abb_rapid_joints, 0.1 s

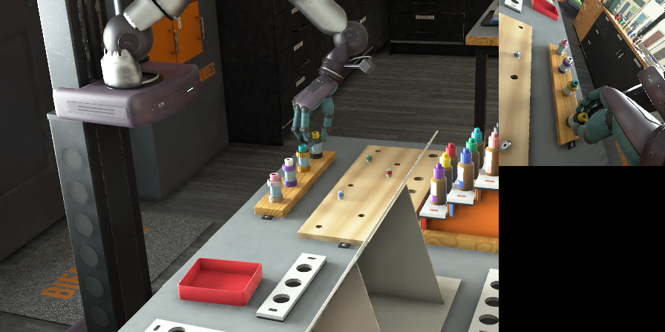R joints -38 53 -26 86 -3 74 141, 493 80 64, 0 0 -100, -55 -84 0, 21, tips 16 29 124, 24 64 124, 6 65 124, -10 40 62, -21 39 56. Torso joints 680. Base. Camera 1265 -1505 733, -48 79 -38, 87 49 -8
MoveAbsJ [-37.7,52.7,-25.6,85.6,-2.9,73.8,140.9], vmax, fine, tool0;
g_MoveTo 20.8;
Set_thumb [15.8,28.8,123.7];
Set_index [24.0,64.3,124.4];
Set_middle [6.3,64.9,124.4];
Set_ring [-9.7,40.0,62.3];
Set_little [-20.8,39.2,55.9];
Set_torso [679.7];
Set_base [0.0,0.0,0.0];

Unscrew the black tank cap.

MoveAbsJ [-44.0,46.2,-25.7,99.2,-19.8,53.5,125.0], vmax, fine, tool0;
g_MoveTo 6.2;
Set_thumb [17.2,48.3,117.4];
Set_index [22.8,56.4,122.1];
Set_middle [6.1,56.6,121.2];
Set_ring [-9.7,40.0,59.3];
Set_little [-20.8,39.2,53.9];
Set_base [-0.2,0.0,0.0];
